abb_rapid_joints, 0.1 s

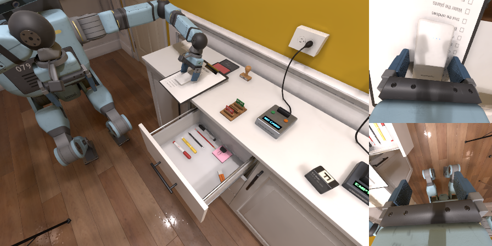R joints 102 4 -77 75 -81 107 -106, 586 66 485, 0 0 -100, 0 -100 0, 94. L joints 108 87 -112 99 111 -83 -84, 480 586 255, -2 -35 -94, -100 5 0, 86. Torso joints 104. Camera 1096 89 818, -50 37 -78, 61 79 -2
T_ROB_R: MoveAbsJ [102.5,4.1,-76.6,74.9,-81.3,106.9,-106.3], vmax, fine, tool0;
T_ROB_R: g_MoveTo 94.0;
T_ROB_L: MoveAbsJ [107.9,87.3,-112.2,98.6,110.7,-83.2,-84.0], vmax, fine, tool0;
T_ROB_L: g_MoveTo 86.4;
Set_torso [104.1];

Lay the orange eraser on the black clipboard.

T_ROB_L: MoveAbsJ [109.1,86.4,-109.9,98.8,110.0,-85.8,-83.2], vmax, fine, tool0;
